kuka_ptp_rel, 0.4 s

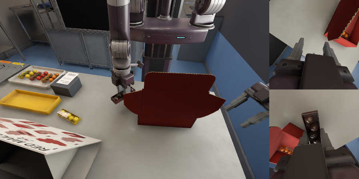R joints 2 49 8 115 -2 8 43, 408 -200 122, 0 -1 -100, -68 -73 0, 37. L joints 20 40 51 48 47 55 -125, 535 223 169, 17 -57 -80, -95 -31 2, 60. Torso joints 872. Base. Camera 815 -118 527, -73 -5 -68, -8 100 0

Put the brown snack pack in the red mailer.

R: PTP_REL {A1 -18.28, A2 -2.43, A3 0.48, A4 0.55, A5 -0.60, A6 1.22, A7 -6.70}
R: GRIP(30.7)
L: PTP_REL {A1 -0.03, A2 0.04, A3 -0.03, A4 -0.03, A5 -0.01, A6 -0.01, A7 0.05}
